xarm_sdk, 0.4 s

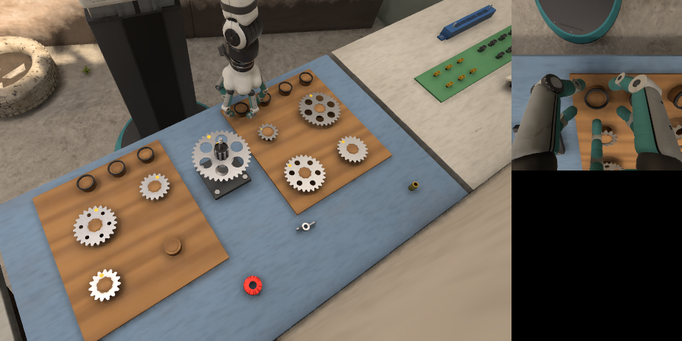R 365 220 40, 0 0 -100, 65 76 0, 68, tips 0 -42 147, 41 -13 147, 25 35 147, -25 34 147, -40 -13 147. Base. Camera 942 21 770, -43 20 -88, 33 94 5
arm.set_servo_cartesian([364.9, 220.4, 40.3, 179.9, 0.0, 139.6])
arm.set_gripper_position(368)
arm.move_thumb(0.0, -41.5, 147.1)
arm.move_index(40.7, -13.3, 146.8)
arm.move_middle(25.3, 34.7, 146.7)
arm.move_ring(-24.6, 34.2, 147.1)
arm.move_little(-40.5, -13.0, 146.7)
base.move(0.0, 0.0, 0.0)

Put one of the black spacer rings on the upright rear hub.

arm.set_servo_cartesian([364.9, 220.0, 24.8, 179.9, 0.1, 139.6])
arm.set_gripper_position(236)
arm.move_thumb(0.0, -29.0, 147.1)
arm.move_index(29.5, -9.3, 146.9)
arm.move_middle(18.5, 25.6, 146.8)
arm.move_ring(-16.8, 23.6, 147.2)
arm.move_little(-29.3, -9.1, 146.8)
